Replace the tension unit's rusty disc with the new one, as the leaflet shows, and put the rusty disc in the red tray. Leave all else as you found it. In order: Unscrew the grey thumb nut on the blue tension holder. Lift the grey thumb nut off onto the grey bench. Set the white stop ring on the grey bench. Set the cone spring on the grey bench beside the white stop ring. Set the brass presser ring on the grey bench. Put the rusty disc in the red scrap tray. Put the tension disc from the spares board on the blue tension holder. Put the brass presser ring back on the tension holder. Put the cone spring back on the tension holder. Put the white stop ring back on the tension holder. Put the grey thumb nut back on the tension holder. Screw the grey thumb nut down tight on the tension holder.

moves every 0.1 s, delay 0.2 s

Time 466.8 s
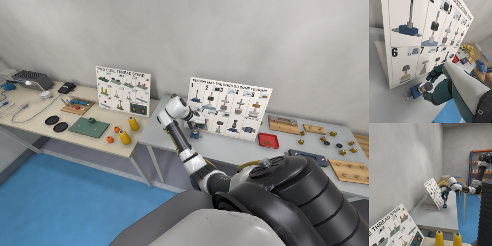C550 R512651372500600500594500534036t515521625i525571625m507573626r490542558l478541552e515629292 E468550

Rr500500504
R499498499500499500500r500500502l500500502
R500498499500492500500r500500502
R500498499500484500500l500500502
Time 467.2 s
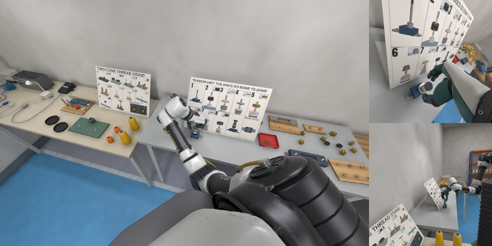C550 R512651372500600500594500534043t515518624i524575625m507575625r490541564l478539557e515629292 E468550

R500499499500473500500r500500502
R500499498500465500500r500500501l500500502
R500499498500461500500
R500498499500460500500
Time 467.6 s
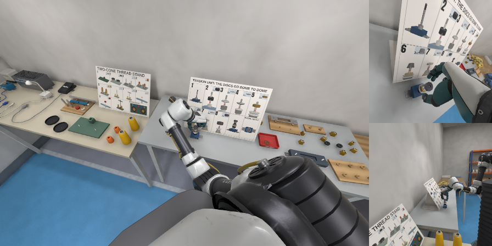C550 R512651372500600499582501558043t515518625i524575625m507575625r490540566l478539559e518631289 E468550

R500498499501460500500
R500498499501460500500
R499499499500460500500
R499499499500460500500
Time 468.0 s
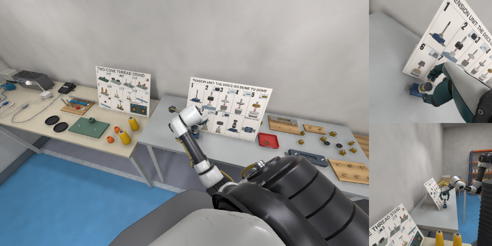C550 R513651372501600499539500592043t515518625i524575625m507575625r490540566l478539560e529634282 E468550

R500498499500460501500
R500498499500460501500
R500498499499460501500
R499499499499460501500
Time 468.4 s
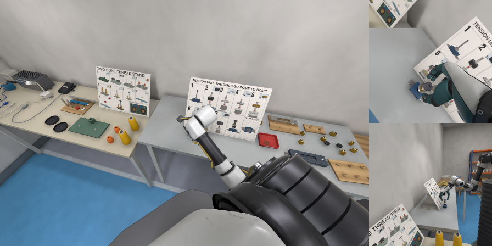C550 R513651372501600500485500599043t515518625i524575625m507575625r490540566l478539560e549632281 E468550

R499498500500460501500
R499499500500460500500
R499499500500460500500
R499499500499461501500
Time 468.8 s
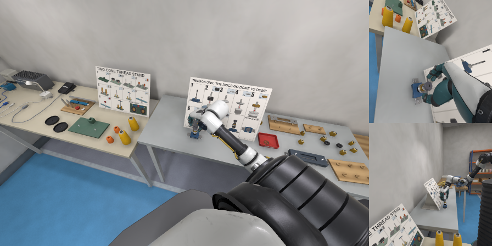C550 R513651372501600500435500576043t515518625i524575625m507575625r490540566l478539560e570621288 E468550

R500498501499460501500
R500498500499460500500
R499498500499460500500
R499498500499461500500
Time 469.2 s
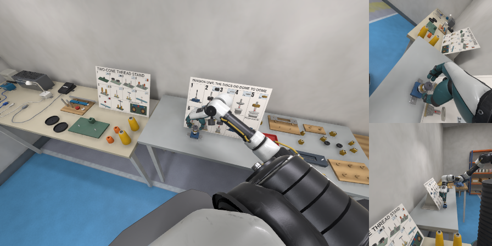C550 R512651372501600501405501530043t515518625i524575625m507575625r490540566l478539560e577611298 E468550

R499498500500468501500
R500498499500475500500
R501498498500486500500
R501498497
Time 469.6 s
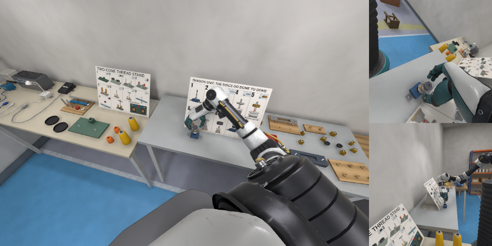C550 R512651372500600501402500482043t515518625i524575625m507575625r490540566l478539560e568611306 E468550

hold
hold
hold
Rt500505500i500495500m500495500
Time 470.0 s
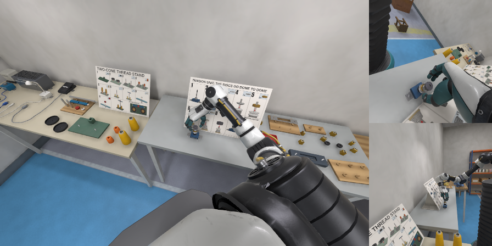C550 R513651372500600501403500474043t515518625i524575625m507575625r490540566l478539560e566612308 E468550

hold
Rt500505500i500495500m500495500
Rt500505500i500495500m500495500
Rt500504500i500496500m500495500
Rt500505500i500495500m500495500
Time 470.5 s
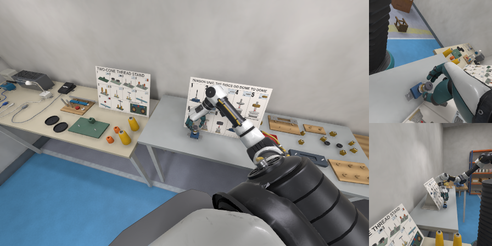C550 R513651372500600501403500474033t515522625i524570625m507571625r490540566l478539560e566612308 E468550

Rt500505500i500495500m500494500
Rt500505500i500495500m500499500
Rt500505500i500495500
Rt499500500i500497500
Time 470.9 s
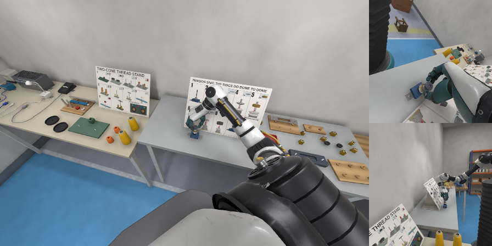C550 R513651372500600501403500474022t515528625i524565625m507565626r490540566l478539560e566612308 E468550

Rt500508498i499497499m499493498r500500499l501500499
Rt501515495i499494497m499490496r500500497l501500497
Rt501516495i499493498
Rt501516495i499492498m500490497r500500497l501500497
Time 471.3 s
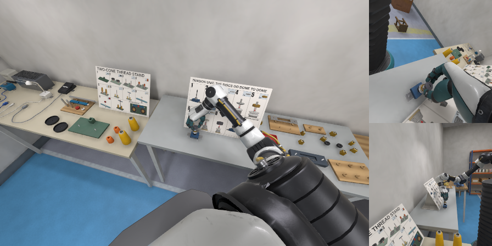C550 R513651372500600501403500474019t515530625i524562626m506565626r490540566l479539559e566612308 E468550

Rr500500497l500500498
R500498499500501500500t501516495l500500498
R500498499500504500500t501517495m499490496r500500497l500500498
R499499498500507500500i498492497l500501498
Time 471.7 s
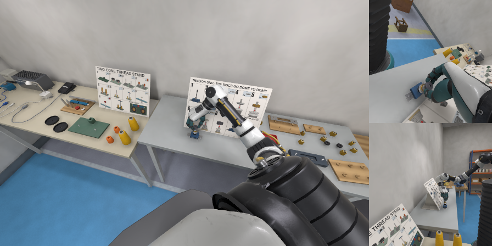C550 R513651372500600501403500474018t515530624i524562625m507564626r490540562l479540556e566612308 E468550

R499498498500512499500m499489496r500501497l500501498
R499498499500516499500t502518494l500501498
R499498499500518500500t503519494i499492497r500501498l500501498
R499498499500518500500t503521493i499490497m500488495r499501498
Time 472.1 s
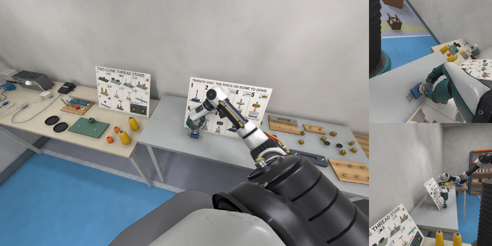C550 R513651371501600500401501486017t515530624i523561625m506564626r490541558l479541553e568611307 E468550

R499499499500519500500l500501499
R499499499501519500500t503522493r499501499
R499498498501518500500r500502499
R499499499500518500500
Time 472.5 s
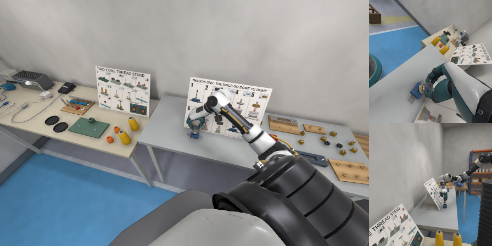C550 R513651371501600500401501512017t515530624i524561625m506564626r490542556l478542551e574610302 E468550

R499499499500518500500
R499499499500518500500
R499499499500518500500
R499499499500519500500
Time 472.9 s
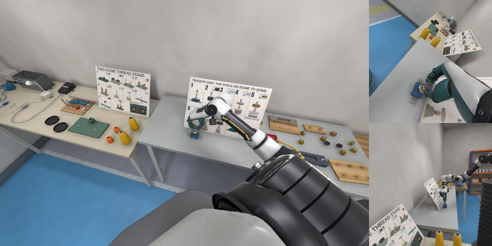C550 R513651371501600500407501536017t515531625i524561625m506564626r490543556l478542551e578610298 E468550

R499498500500519500500
R499498500500519499500
R499498499500518499500
R499498499501518500500
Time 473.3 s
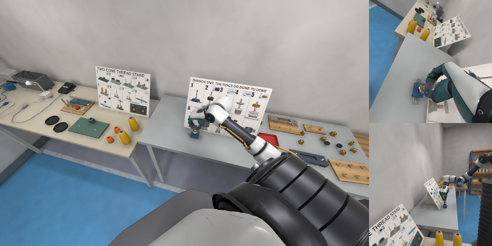C550 R513651371500600499419500559017t515531625i524561625m506564626r490543556l478542551e578613294 E468550

R499498499501518500500
R499498499500518500500
R499498499500518499500i498489496
R499499499500519499500
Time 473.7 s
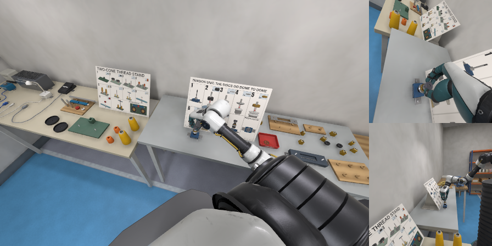C550 R513651371500600500436500577017t515531625i524561625m506564626r490543556l478542551e574618289 E468550

R499499499500519499500
R500498499500518500500
R500499499500518500500
R500499499500518500500
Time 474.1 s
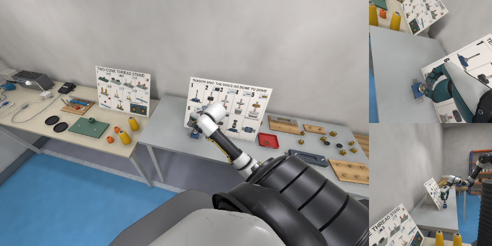C550 R513651371500600500458501591017t515531625i524561625m506564626r490543556l478542551e565625285 E468550

R499499499500518499500
R499499499500518499500
R499499499500518499500
R500499499500518500500
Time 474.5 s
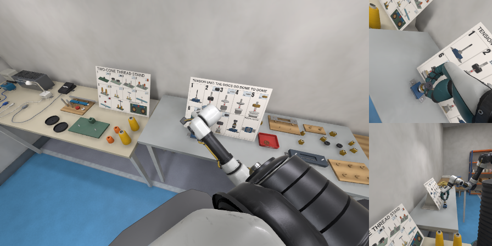C550 R513651371500600500482500598016t515531625i525561625m506564626r490543556l478542551e555630282 E468550

R500499499500519500500
R499499499500519499500
R499498499500518499500
R499498499500518500500
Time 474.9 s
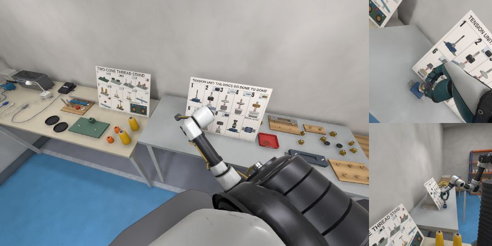C550 R513651371500600500508500600016t516531625i525562625m506564626r490543556l478542551e544633280 E468550

R500499500500518500500
R499499500500518500500
R499499500500519499500
R500499499500519499500
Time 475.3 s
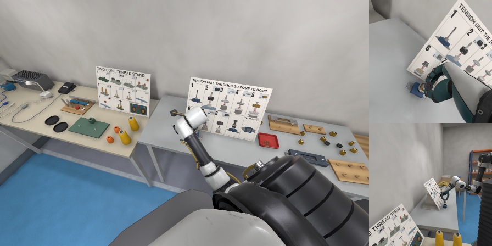C550 R512651371500600499532501595016t516531625i525561625m506563626r490543556l478542551e534634280 E468550

R500499499500518500500
R500499500500518500500i497488496
R500499500500518500500
R500499499500518500500
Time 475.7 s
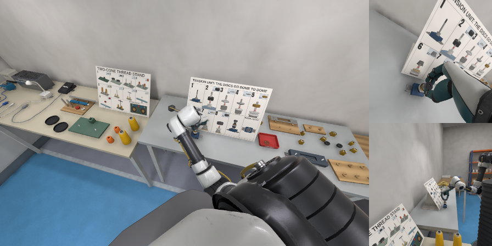C550 R512651371500600500555500583016t516531625i525561625m506563626r490543556l478542551e527634282 E468550

R500499499500518500500
R500499499500518499500
R500499499500519499500
R500499499500519500500
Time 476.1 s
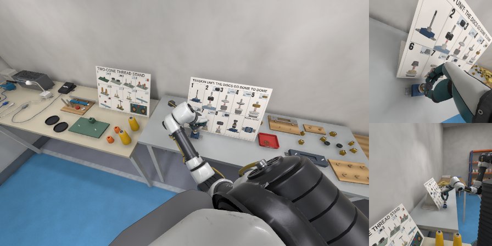C550 R512651371500600500574501567017t516531625i524561625m506563625r490543556l478542551e521632285 E468550

R500499499500519500500
R500499499500517500500
R500499499500514500500t502522492m500490496
R500499499500511500500
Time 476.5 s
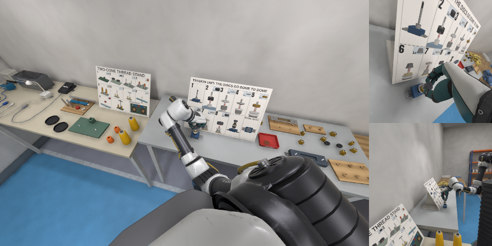C550 R512651371500600500589500546016t516530625i524561625m506563625r490543556l478542551e517630289 E468550

hold
hold
hold
R500498499500500500500t501511497i499494498m500495498
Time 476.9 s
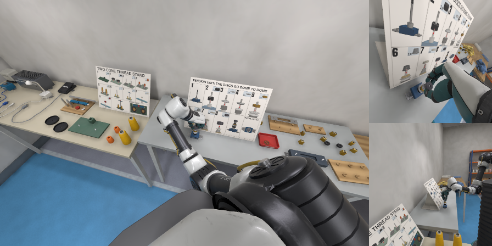C550 R512651372500600500594500534017t515530625i524561625m506563625r490543556l478542551e515629292 E468550

Rt500499500i500499500m500499500
Rt500498500i500502500m500502500
Rt500496500i500505500m500504500
Rt500491500i500511500m500511500r500499502l500499501
Rt500489500i500513500m500512500r500496504l501498505
Rt500493500m500508500r500499505l500499503
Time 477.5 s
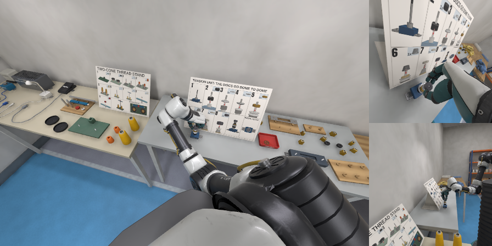C550 R512651372500600500594500534024t515526625i524564625m506566626r490543556l478542551e515629292 E468550

Ri499504500r500499503l501498504
Rr500501504l501498503
Rm500499500
R499499499500496500500r500501503l500500502
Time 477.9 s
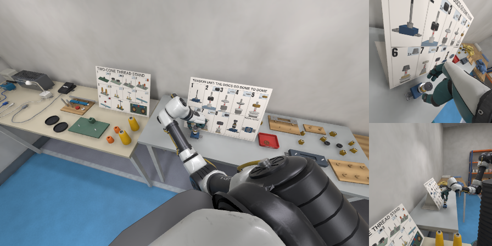C550 R512651372500600500594500534043t515518625i524576625m506576626r490541561l479539556e515629292 E468550

R499499499500489500500r500500502
R500498498500478500500l500500501
R500498498500469500500r500499501l500500501
R500498498500463500500r500499501
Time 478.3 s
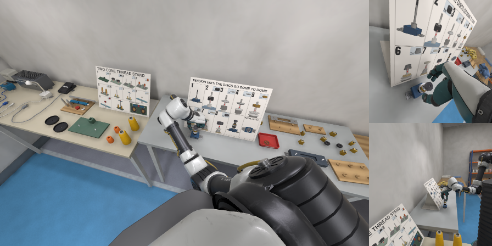C550 R512651372500600499590500543043t515518625i523575625m506575626r490541564l479539558e516629291 E468550

R500498499500460500500
R500498499501460500500
R500498499501460500500
R500498499500460500500
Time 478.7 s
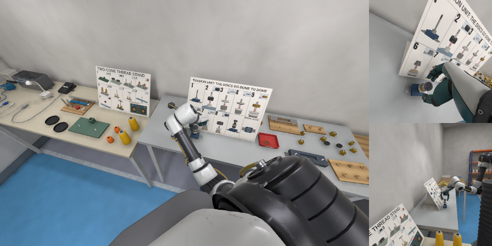C550 R512651372500600499557501582043t515518625i523575625m506575626r490540566l479539559e524633284 E468550

R500498499500460500500
R499499500500460501500
R499499499500460501500
R499499499500460501500
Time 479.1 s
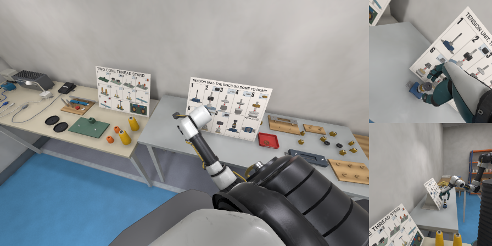C550 R513651372501600500506500600043t515518625i523575625m506575626r490540566l479539559e540633281 E468550

R499499499499460500500
R499499500499460500500
R500498500499460501500
R500499500500460501500
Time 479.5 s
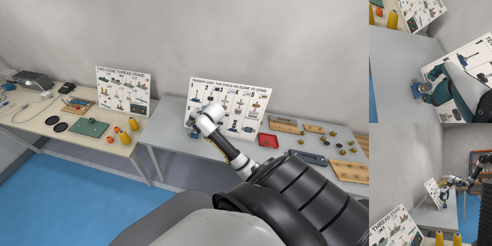C550 R512651372502600500452501588043t515518625i523575625m506575626r490540566l479539559e562626285 E468550

R500498500500460501500
R500498501499461501500
R500498501499460500500
R500498500499460500500
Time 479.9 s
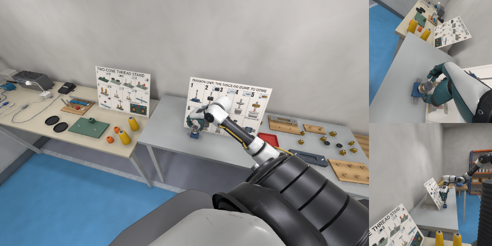C550 R512651372501600501413501549043t515518625i523575625m506575626r490540566l479539559e576614294 E468550

R499498500500460500500
R499498500500464501500
R498498499500471501500
R500498498499481500500
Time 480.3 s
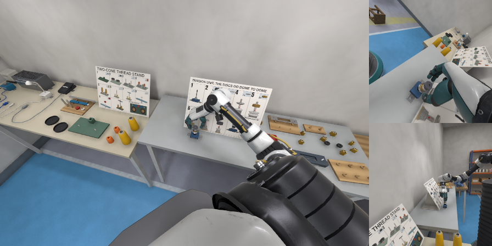C550 R513651372501600501400501497043t515518625i523575625m506575626r490540566l479539559e573611303 E468550

R501499497
R501499497500497499500
hold
hold
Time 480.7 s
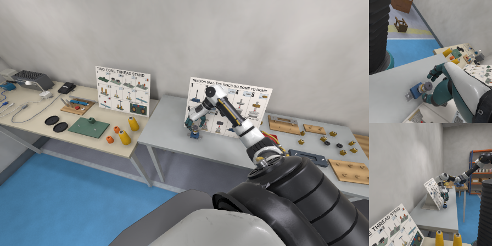C550 R513651371500600500403500474043t515518625i523575625m506575626r490540566l479539559e566612308 E468550

hold
Rt500506500i500495500m500494500
hold
Rt500506500i500495500m500494500
Rt500506500i500495500m500494500
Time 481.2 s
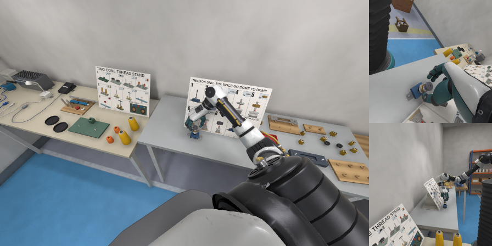C550 R513651371501600500403501474037t515520625i523573625m506572626r490540566l479539559e566612308 E468550

Rt500506500i500495500m500494500
Rt500506500i500495500m500494500
Rt500506499i500495500m500499499
Rt500501499i500495500
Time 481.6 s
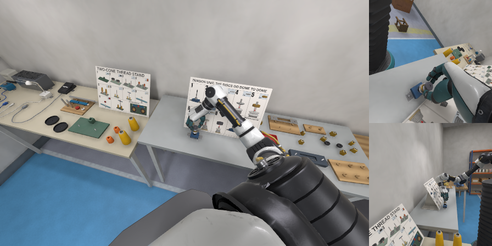C550 R513651371501600500403501474023t515527625i523567625m506565626r490540566l479539559e566612308 E468550

Ri500495500
Rt500502500i500499500m500498500
Rt501511498i499496499m500495499r500500499l500501499
R500498499t501518495i499494497m500492497r500500497l501500497
Ri499493497l501501497
R499498499500501500500t501517495i499492497m500491497r500500497
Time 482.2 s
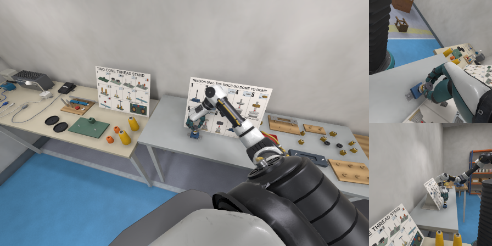C550 R513651371501600500403501474020t515529625i524562626m506565626r490540565l479539559e566612308 E468550

R499498499500504500500r500500497l500500498
R499498499500508500500t502517495l500500498
R499498499500512500500i499492498r500500497l500500498
R499498499500516500500t502518494m499490496l500501498
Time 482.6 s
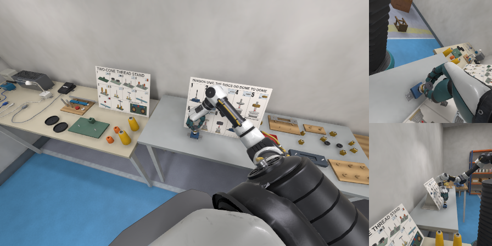C550 R513651371501600500403501476018t515531624i524562625m506564626r490540562l479540556e566612308 E468550

R499498499500518500500t502519494i498491497r500501497l500501498
R499498499501519500500l500501498
R499498499501518500500r500501498
R499498500500518500500t502520494l500501499
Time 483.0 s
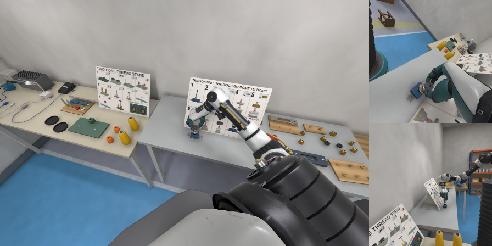C550 R513651371501600500400501496017t515531624i524562625m506564625r490541559l479540553e571611305 E468550

R499498500500518500500i499490497m500490496r499501499l500501499
R499498500500519500500
R499499500501519500500t502521493i498490497m500489496r500501499
R499499500501518500500r500501499
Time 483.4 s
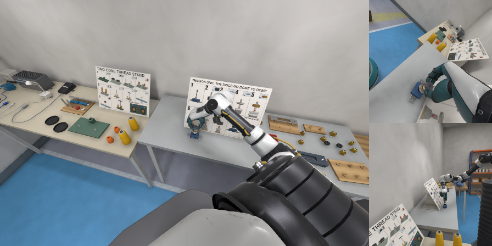C550 R513651371501600500402501521017t515531625i524562625m506564625r490542557l478542551e576610300 E468550

R499498499500518500500i498489496
R499499500500518500500t502522492i498489496m500489495
R499499500500518500500
R499498499500518500500
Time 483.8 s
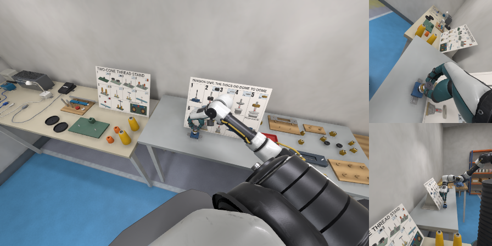C550 R513651371500600500411500545017t515531625i524562625m506564626r490543556l478542551e578611296 E468550

R499499499500519499500
R499499500500518499500
R499499500500518500500
R499499500500518500500
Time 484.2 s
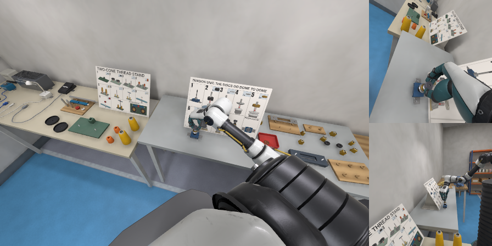C550 R513651371500600500425501566017t515531624i524562625m506564625r490543556l478542551e576615291 E468550

R499499499500519499500
R499499500500518499500
R499499500500518499500
R499498500501518500500
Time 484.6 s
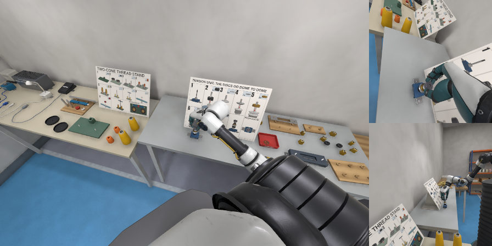C550 R513651371500600499444501583017t516531624i524562625m506564625r490543556l478542551e570622287 E468550

R499498499501519500500
R499498499500518500500
R499499500500518499500
R499498500500518499500
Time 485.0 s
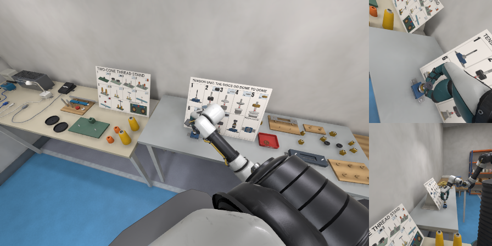C550 R513651371500600500467500594017t516531624i524562625m506564625r490543556l478542551e560627283 E468550

R499498500500518499500
R500499500500518500500
R500499500500519500500
R500499499500519500500
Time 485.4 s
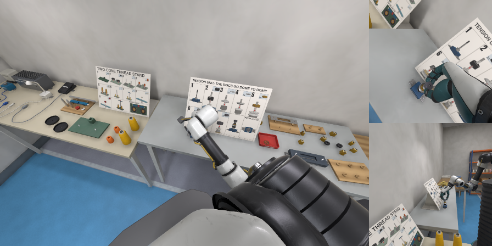C550 R512651371500600499491501600017t516531624i524562625m506564625r490543556l478542551e549632281 E468550

R500499499500518499500
R500499499500518499500
R500499499500518499500
R499499499500518500500
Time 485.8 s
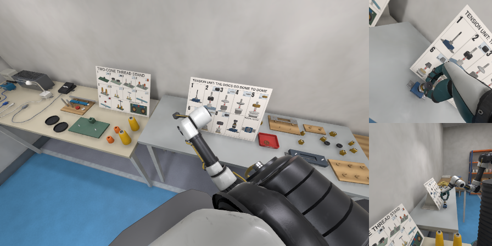C550 R513651371500600500517501599017t516531624i524562625m506564625r490543556l478542551e539634280 E468550

R499498500500518500500
R500498500500519500500
R500498500500519499500
R500498500500518499500
